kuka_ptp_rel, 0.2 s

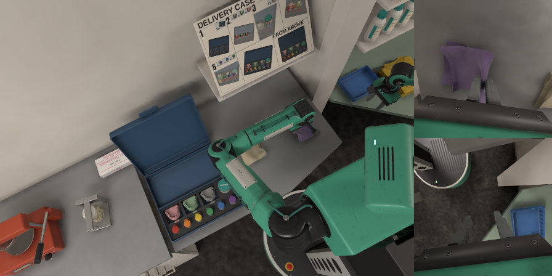R joints 74 90 -95 129 -97 69 -51, 376 -406 110, 0 14 -99, 100 0 0, 46. L joints 65 11 -89 102 64 -91 91, 447 -68 54, 2 0 -100, 0 100 0, 11. Torso joints 732. Base. Camera 55 383 1365, 39 -5 -92, -43 -89 -14

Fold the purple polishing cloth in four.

L: PTP_REL {A1 1.32, A2 0.40, A3 1.61, A4 1.47, A5 1.72, A6 -1.85, A7 0.37}
L: GRIP(5.3)
